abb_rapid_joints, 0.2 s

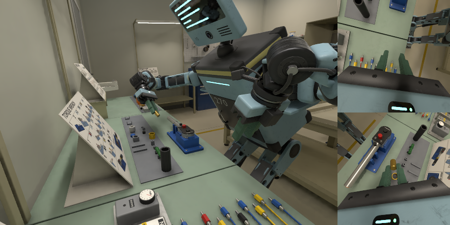R joints 102 56 -64 114 -61 73 -80, 435 -145 135, -19 69 -70, 77 55 33, 16. L joints 112 97 -64 135 124 -82 -50, 315 319 174, 0 -47 -88, -100 0 0, 30. Torso joints 331. Base. Camera 631 651 368, -31 -91 -28, -94 34 -6
T_ROB_R: MoveAbsJ [101.7,56.5,-64.0,113.9,-61.2,73.4,-80.4], vmax, fine, tool0;
T_ROB_R: g_MoveTo 16.0;
T_ROB_L: MoveAbsJ [112.2,97.3,-63.6,135.4,123.8,-82.4,-49.6], vmax, fine, tool0;
T_ROB_L: g_MoveTo 30.0;
Set_torso [330.8];
Set_base [0.0,0.0,0.0];

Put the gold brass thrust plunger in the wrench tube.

T_ROB_R: MoveAbsJ [97.2,62.9,-61.3,114.9,-54.6,71.0,-82.2], vmax, fine, tool0;
T_ROB_R: g_MoveTo 10.1;
T_ROB_L: MoveAbsJ [112.2,97.2,-63.5,135.4,123.8,-82.4,-49.5], vmax, fine, tool0;
Set_base [0.0,-0.1,0.0];
